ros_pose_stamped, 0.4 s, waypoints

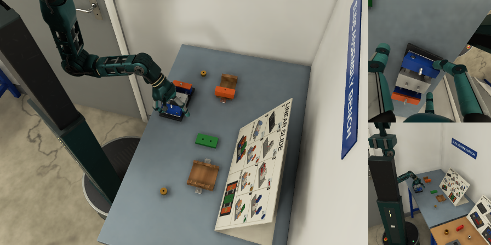R 220 -236 53, 0 0 -100, -35 94 0, 118, tips 0 -93 149, 15 8 152, -80 46 149. Base. Camera -224 -876 1128, 34 42 -84, 70 -71 -6
pose: {position: {x: 0.2203, y: -0.2364, z: 0.0527}, orientation: {x: -0.178, y: 0.984, z: 0.001, w: 0.002}}
gripper: {position: 0.1182}
thumb: {thumb_x: 0.0000, thumb_y: -0.0935, thumb_z: 0.1486}
index: {index_x: 0.0146, index_y: 0.0084, index_z: 0.1522}
middle: {middle_x: -0.0795, middle_y: 0.0459, middle_z: 0.1489}
base: {forward: 0.0000, left: 0.0000, turn_left: 0.000}

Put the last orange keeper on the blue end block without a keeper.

pose: {position: {x: 0.2202, y: -0.2372, z: 0.0848}, orientation: {x: -0.178, y: 0.984, z: 0.000, w: 0.001}}
gripper: {position: 0.1187}
thumb: {thumb_x: 0.0000, thumb_y: -0.0936, thumb_z: 0.1485}
index: {index_x: 0.0156, index_y: 0.0084, index_z: 0.1522}
middle: {middle_x: -0.0796, middle_y: 0.0455, middle_z: 0.1489}
base: {forward: -0.0001, left: 0.0000, turn_left: 0.000}
